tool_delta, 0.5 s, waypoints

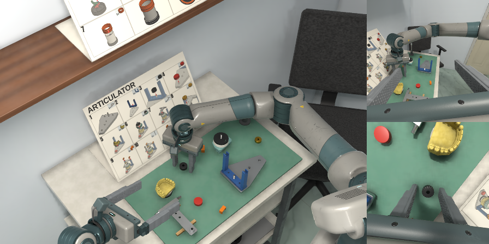R -28 1496 1036, 0 100 0, -90 0 44, 52. L -95 1174 715, 65 33 68, 75 -23 -62, 128. Camera 1522, -1 77 64, 100 2 0

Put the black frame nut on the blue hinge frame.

R501501500500500500460 L500500500
